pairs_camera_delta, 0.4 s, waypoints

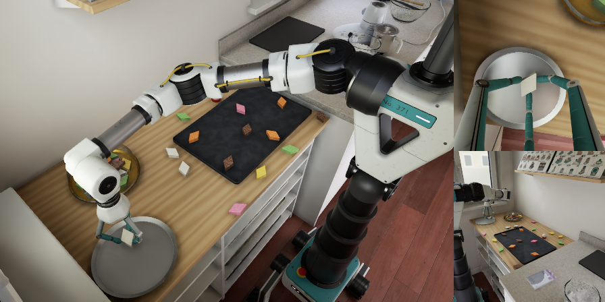R -297 256 946, 0 67 74, 85 -39 35, 36, tips 0 -25 199, 21 11 199, -22 12 199. Base. Camera 915, 0 -67 -74

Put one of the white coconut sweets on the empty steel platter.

position x=+0 y=+3 z=+3 rotation rx=+0.1 ry=+0.1 rz=+0.1 grip=-15 thumb thumb_x=+0 thumb_y=+7 thumb_z=-2 index index_x=-4 index_y=-4 index_z=-1 middle middle_x=+6 middle_y=-6 middle_z=-2 | base forward=+0 left=+0 turn_left=+0.0
